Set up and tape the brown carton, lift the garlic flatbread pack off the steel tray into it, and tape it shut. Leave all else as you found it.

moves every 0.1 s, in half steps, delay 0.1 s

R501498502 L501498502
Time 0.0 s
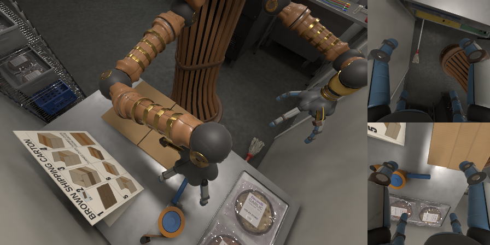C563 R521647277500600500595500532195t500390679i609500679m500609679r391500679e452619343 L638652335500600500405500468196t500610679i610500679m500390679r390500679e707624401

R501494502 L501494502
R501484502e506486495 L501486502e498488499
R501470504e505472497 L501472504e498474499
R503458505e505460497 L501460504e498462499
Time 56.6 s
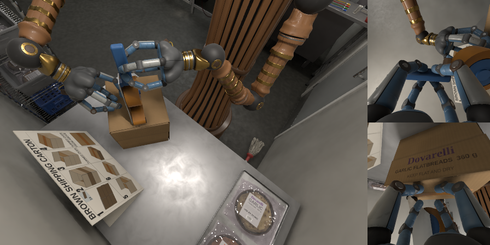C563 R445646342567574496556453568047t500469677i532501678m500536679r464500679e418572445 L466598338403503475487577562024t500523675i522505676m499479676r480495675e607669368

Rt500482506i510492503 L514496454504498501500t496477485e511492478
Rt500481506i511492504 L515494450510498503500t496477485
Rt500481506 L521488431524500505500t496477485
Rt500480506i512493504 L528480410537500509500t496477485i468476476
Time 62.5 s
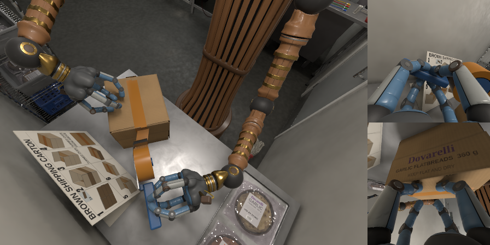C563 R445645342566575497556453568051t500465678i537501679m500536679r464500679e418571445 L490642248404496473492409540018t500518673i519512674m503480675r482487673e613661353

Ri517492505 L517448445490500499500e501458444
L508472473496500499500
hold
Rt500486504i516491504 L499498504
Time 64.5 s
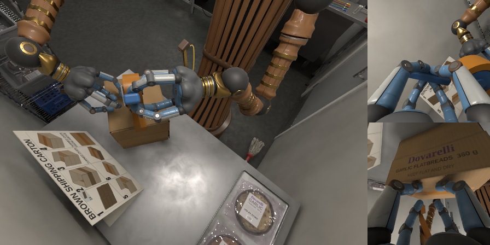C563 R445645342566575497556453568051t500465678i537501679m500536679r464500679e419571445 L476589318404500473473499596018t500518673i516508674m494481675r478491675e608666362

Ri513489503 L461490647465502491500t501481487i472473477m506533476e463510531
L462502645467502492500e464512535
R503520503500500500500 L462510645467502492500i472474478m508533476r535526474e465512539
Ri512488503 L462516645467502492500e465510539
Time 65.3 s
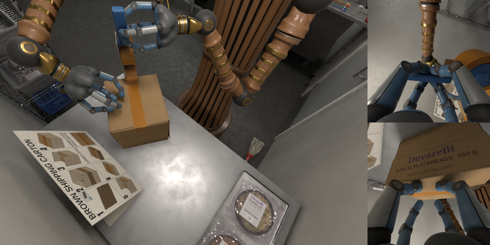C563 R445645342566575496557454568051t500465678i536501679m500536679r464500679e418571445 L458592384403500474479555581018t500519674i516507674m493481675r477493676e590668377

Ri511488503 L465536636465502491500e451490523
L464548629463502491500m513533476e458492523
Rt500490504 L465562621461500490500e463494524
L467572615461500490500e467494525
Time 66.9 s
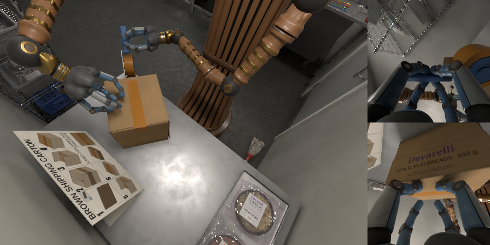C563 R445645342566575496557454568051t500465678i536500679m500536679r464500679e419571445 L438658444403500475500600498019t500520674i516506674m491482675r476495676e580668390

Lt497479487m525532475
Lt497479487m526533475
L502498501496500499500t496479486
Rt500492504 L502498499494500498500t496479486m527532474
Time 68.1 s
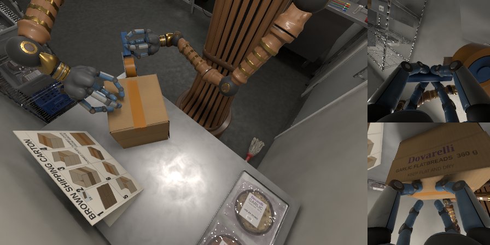C563 R445645342566575496557454568051t500465678i536500679m500536679r464500679e419571445 L439659440405498468512591460019t500520675i516506674m491481675r476496676e577666386

L505478489t495479486
Ri507486502 L504470489t495479486
Ri507487502 L503466490t495479486i474476480r538522471
L502464492500500500500t495479486
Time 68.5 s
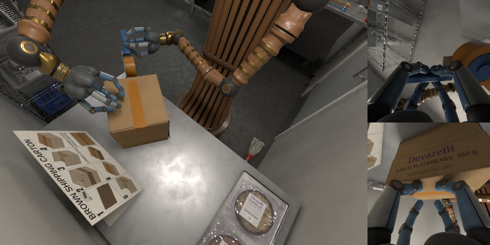C563 R445645342566575496557454568051t500465678i536500679m500536679r464500679e419571445 L440654439405499468512591460019t500520674i515504674m489481675r476496677e577666385

L502462494t495480487i475477481
L503462497t495480487m531532475e484490491
L503462497500500500500t495480487i476478481e484490491
L502458494503500503500t495480487e487492494
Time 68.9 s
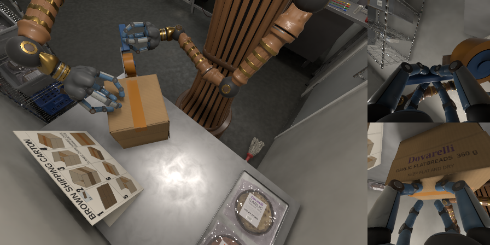C563 R445645342566575496557454568051t500465678i536500679m500536679r464500679e419571445 L440646438405499468512592462019t500519674i514503674m487481675r475497677e575665384

L504444489511500504500t495480487r540521470e489492496
Rt500493503 L505430483523500507500t495480487e490494497
L508422480531500509500t495480487e492496500
L510420476536500511500t495480487e492496500
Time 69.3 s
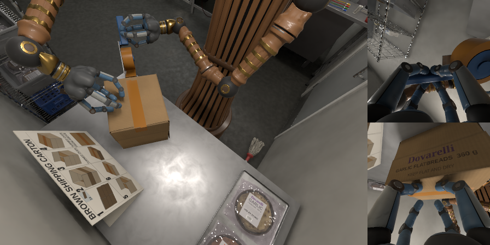C563 R445645342566575496557454568051t500465678i536500679m500536679r464500679e419571445 L441633435405500468508597476019t500520674i514503674m488481675r475497677e574664384

Ri506487502 L512420466540500512500t495480487r540520470e497496497
L514418454544500514500t495480487e500498494
L516420440546500514500t495480487e505500491
L519424431546500514500t495480487r540520469e508500488
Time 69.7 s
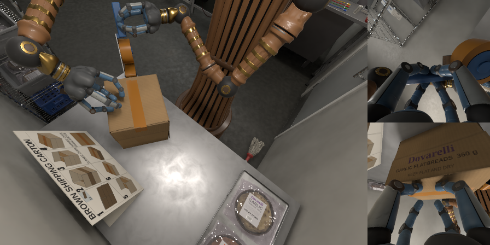C563 R445645342566575496557454568051t500465678i535500679m500536679r464500679e419571445 L443616426405503468499599511019t500520674i515503674m488481675r475497677e574664383

L522430423546500514500t495480487e512502487
L521436419546500514500t495480487e515502486
Ri507487502 L524446415546498514500t495480487e519504487
L526456410544498514500t495480487e525506487
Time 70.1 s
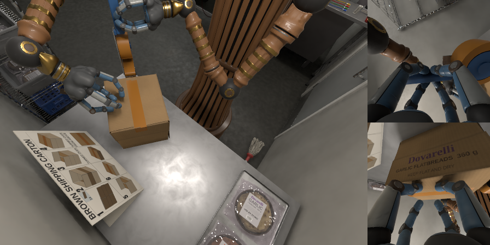C563 R445645342566575496557454568051t500465678i535500679m500536679r464500679e418571445 L447601409405505470490588546019t500520674i515504674m488482675r475497677e577665380

L523468419538500512500t495480487e526508489
L519480432531500509500t495480487e523508492
L514492456519500506500t495480488e518508495
Rt500492504 L510498476t495480488e513506498
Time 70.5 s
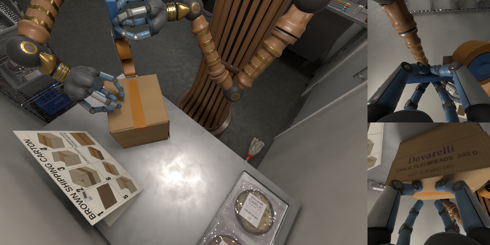C563 R445645342566575496557454568050t500465678i535500679m500536679r464500679e418571445 L452596392404506471484571568019t500520674i515504674m489482675r475497677e583666379

L508500480501498502500t495480487e513504500
L509500478503498503500t495480487m530531476e513504498
Rt500491503i508488502 L509500484t495480487r540520469
Lt495480487
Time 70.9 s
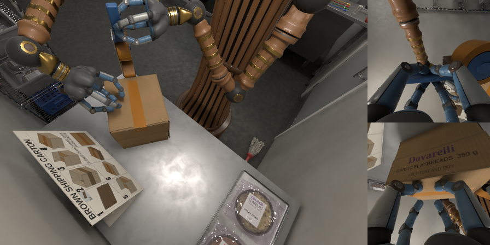C563 R445645342566575496557454568050t500466679i535499679m500536679r464500679e418571445 L453596388404505471482569571019t500520675i515504674m488482675r475497677e586668379

Lt495480487
Ri509489502 Lt495480487
Rt500491503 L501498498t495480487
Ri509490502 L497490503495500496500t495480487
L495480511493502496500t495480487
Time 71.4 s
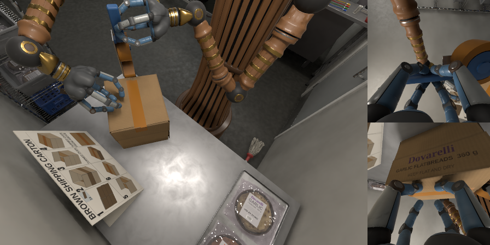C563 R445645342566575496557454568050t500465678i535499678m500536679r464500679e418571445 L453596388405506471482569571019t500520675i515504674m488482675r475497677e584667378

L496480505493502496500t495480487
L502488494t495480487
Ri510490503 L504494493498502499500t495480487
L503496497500502500500t495480487
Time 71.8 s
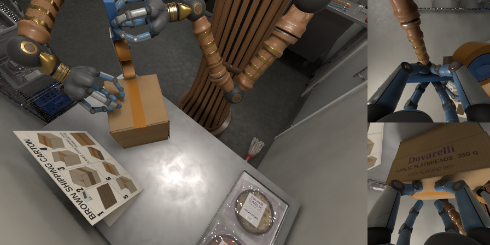C563 R445645342566575496557454568050t500466678i535499678m500536679r464500679e418571445 L452593388404507471485572568019t500520675i515504674m489482675r475496676e581664375

Ri510491504 Lt495480487
Lt495480487
Rt500490504 Lt495480487
Lt495480487
Rt500490503i511492503 L504498499t495480487
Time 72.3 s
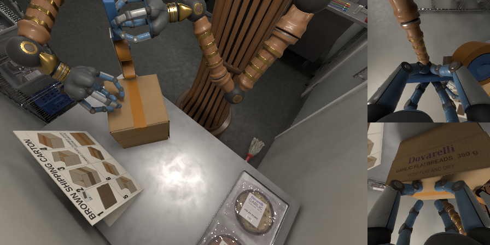C563 R445645342566575496556454568050t500466678i535499679m500536679r464500679e418571445 L452593388404507472486572568019t500520675i515504674m489482675r475496676e581664375

L506498500t495480487
L504498499t495480487
Lt495480487
Rt500490504 Lt495480487
Ri512493504 Lt495480487
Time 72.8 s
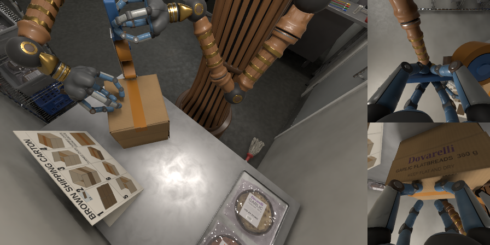C563 R445645342566575497556454569050t500465678i535499678m500536679r464500679e419571445 L452593388404507472486572568019t500520675i515504674m489482675r475496676e582664375

L506500495504500501500t495480487
L508504488507500504500t495480487
Rt500489504 L509506484507502504500t495480487
L507508492t495480487
Ri513494504 L506508494500500500500t495480487
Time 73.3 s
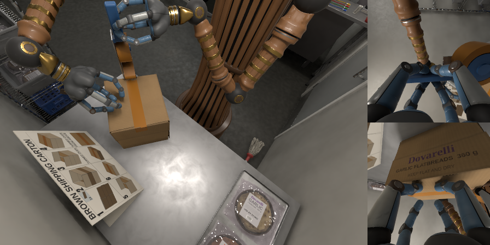C563 R445645342566575496556454568050t500466678i535499679m500536679r464500679e418571445 L453594385404507473485569571019t500520675i515504674m489482675r476496676e585666377

L506508487494500498500t495480487
L509510471490500497500t495480487
L514510454490500497500t495480487
L520506443492500498500t495480487i474476479r539522470
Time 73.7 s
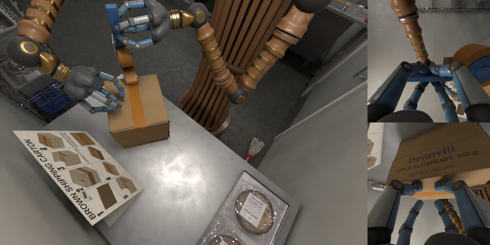C563 R445645342566575496556454569050t500466678i535499678m500536679r464500679e418571445 L455596381404506473486573567019t500520675i517506675m492481675r477495676e590668376

L522502436t495480487i473475479m527531476e529502480
Ri514494504 L521500431t495480487e528498477
L522498429t495480487e527498479
Ri514495505 L521498431t495480487r538523471e527498481
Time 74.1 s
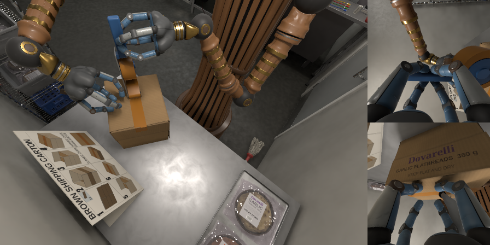C563 R445645342566575496556454568050t500466678i535499679m500536679r464500679e418571445 L459596367404506473486575565019t500520675i517506675m493481675r477495676e597669372

L523498432t495480487e525498479
L523498432t495480487e524496478
L521498433t495480487e524494476
Ri515495504 L521500433t495480487e522494475
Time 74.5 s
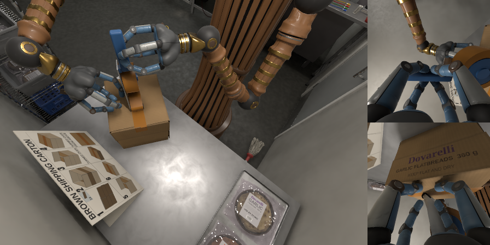C563 R445645342566575497556454569050t500466678i535499679m500536679r464500679e418571445 L463596351404506473486575565019t500520675i517506675m493481675r477495676e602668368

Rt500488504 L521500433t495480487e522494475
L519498437t495480487i472475478e520492475
Ri515496504 L519498445t495480487r537523471e519492479
L517498451504498501500t495480487m526530477e517492480
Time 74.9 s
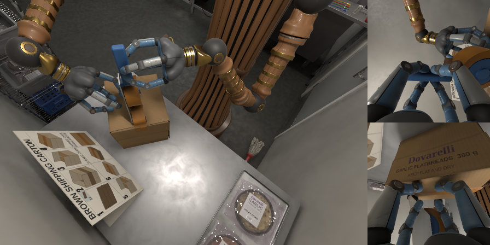C563 R445645342566575497556454568050t500466678i535500679m500536679r464500679e418571445 L467596337404506473486575565019t500520675i517506675m493481675r477495676e607667364

Ri516496505 L515498450508498502500t495480487e513492479
L518492441516500503500t495480486e511488476
L522484421531500507500t495480486e511482466
L527480404543500511500t495479487
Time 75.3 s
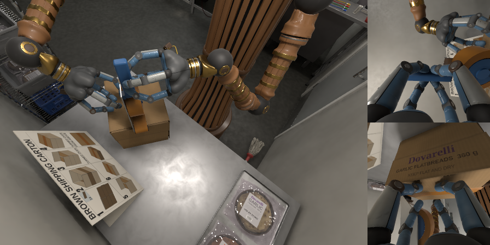C563 R445645342566575496556454569050t500466678i535500679m500536679r464500679e418571445 L471595324404507473484567572020t500520675i517506675m493481675r477495676e610664358

Ri517496505 L531480399546500512500t495480487
L529492400546500514500t495480487
Rt500487504 L526516401550500515500t495479487r537523472
L528534402554500515500t495479487
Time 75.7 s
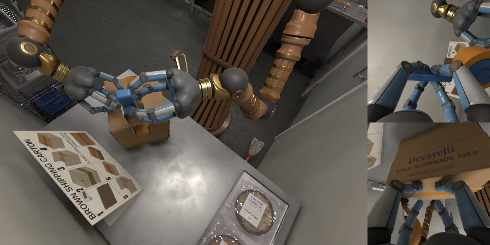C563 R445645342566575497556454568050t500466678i535500679m500536679r464500679e418571445 L477594302403507476480536591020t500520675i517507675m493482675r477495676e613661352

L530544402556498515500t495479487e516498495
Ri518496505 L529550404558498516500t495479487
L529554406558500516500t495479487i470472477
L524562415556500515500t495479487i469471476m521529478r533527474
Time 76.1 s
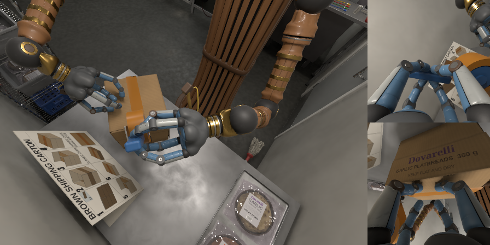C563 R445645342566575497556454568050t500466678i535500679m500536679r464500679e418571445 L483604280403506478478491597019t500520675i519511675m500482675r481491674e616660351

L519576431556498515500t495479487i468469475m518529479r531528475
L515590444556498515500t495480487m514528480r528530477
L513596452554498515500t495480487i467467475m512528480e500508513
Ri519496505 L514602456554498515500t495480487m511528480
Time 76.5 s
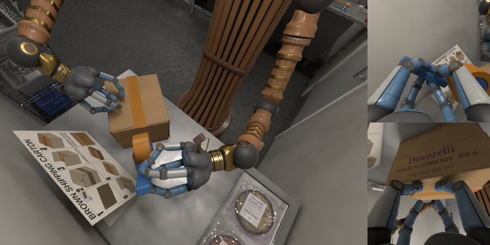C563 R445645342566575497556454568050t500466678i535500679m500536679r464500679e418571445 L487623265402503480482449584018t500519675i519515675m505482674r485487673e616662354

Rt500486505 L513604458556500515500t495480487r526531478
L508582467545500512500t495480487
L505538483522498505500t495480487i468467475m510529480
L501506498t495480487r526532479
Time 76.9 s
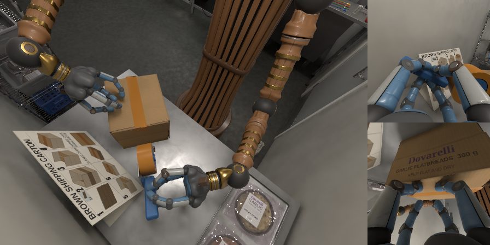C563 R445645342566575497556454568050t500466678i535500679m500536679r464500679e418571445 L489643256402500481488422562018t500519674i518515675m505482674r485487673e614663356

Lt496480487m509529480
L499498502504500499500t496480487
Ri520496505 L502498501t496480486m508529480
Lt496480486i468467475
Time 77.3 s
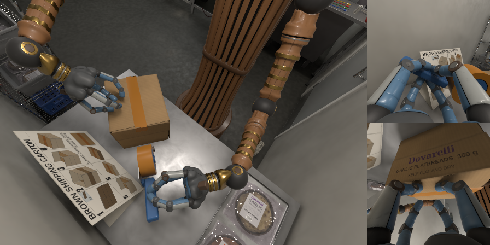C563 R445645342566575497556454568050t500466678i535500679m500536679r464500679e418571445 L489643256402501480487422561017t500519674i518515674m505482674r485487673e615663356

L501504502513498504500t496480486m507529480
L500520506534496512500t496480487
L500532508549496517500t496480487
L500538508553494518500t496480487m506529480
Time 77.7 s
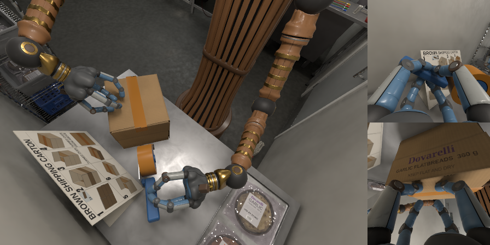C563 R445645342566575497556454568050t500466678i535500679m500536679r464500679e418571445 L489646257402499479491412547017t500519674i518515674m505482674r485486672e614665359

Rt500485505i521496505 L500532508547494517500t496480487
L498522512534496512500t497480487m505529480
L498510512521498506500t497480487r525533480
L498504514t497480487m504530480
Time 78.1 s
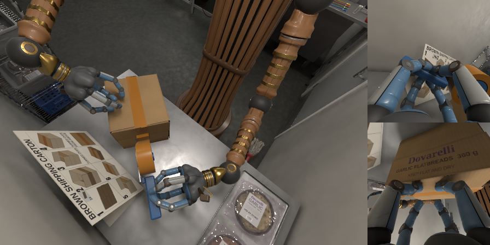C563 R445645342566575497556454568050t500466678i535500679m500536679r464500679e418571445 L489652258403495474500402519017t500519674i518514674m505482674r486486672e613668364

L497498516504500501500t497480487
L497496518504500501500t497480487
L494496519t497480487m503530480
L495498515504500501500t497480487
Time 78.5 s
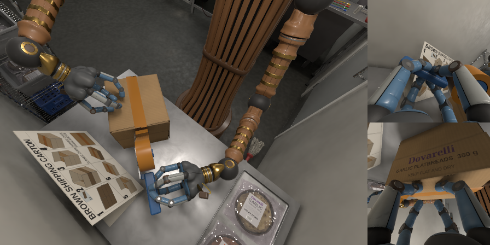C563 R445645342566575497556454568050t500466678i535500679m500536679r464500679e418571445 L488652262403496474500401517017t500518674i517514674m505482675r486486673e613669367

Ri522496506 L496498511t497480487m502530480
L496498511t497480487
L496500511499502502500t497480486m501530479
Ri522496505 L496504511498502499500t497480486
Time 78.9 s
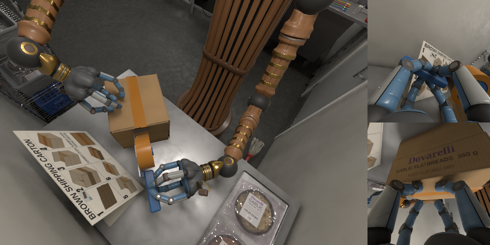C563 R445645342566575497557454568050t500466678i535500679m500536679r464500679e418571445 L488652263404495474500401517017t500518674i517515674m505482675r486486672e614669368

L494510513t498480486m500530479
L494512513500502500500t498480486
L494512513t498480487m499530479
Rt500484504 L494510513500502500500t498480487e503500497
